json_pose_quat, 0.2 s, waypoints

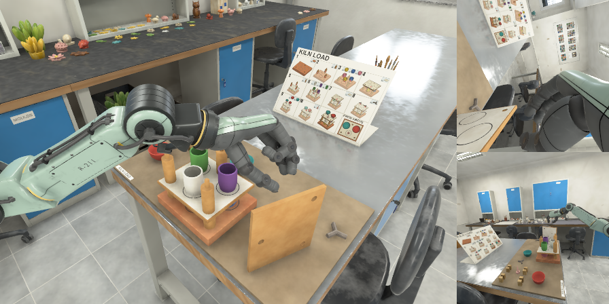R 606 -358 289, 29 -61 -74, 96 15 25, 27, tips 19 33 149, 31 80 150, 8 79 150, -13 49 80. Base. Camera 274 -606 645, 52 61 -60, 77 -64 0
{"arm": {"position": [0.606, -0.358, 0.289], "rotation": [0.336, 0.640, 0.678, -0.132], "gripper": 0.027, "thumb": [0.019, 0.033, 0.149], "index": [0.031, 0.080, 0.150], "middle": [0.008, 0.079, 0.150], "ring": [-0.013, 0.049, 0.080]}, "base": [0.000, 0.000, 0.000]}

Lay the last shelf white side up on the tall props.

{"arm": {"position": [0.616, -0.360, 0.291], "rotation": [0.314, 0.718, 0.606, -0.140], "thumb": [0.019, 0.034, 0.149], "ring": [-0.013, 0.049, 0.079]}}
